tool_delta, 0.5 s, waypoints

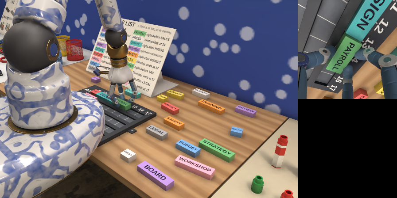R -92 476 954, 6 100 7, 67 -10 73, 32, tips 0 -30 147, 17 12 147, -18 11 147. Base. Camera 514, 0 44 90, 100 -1 0

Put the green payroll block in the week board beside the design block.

R498501502494497501485t500510497i498494498m502493497
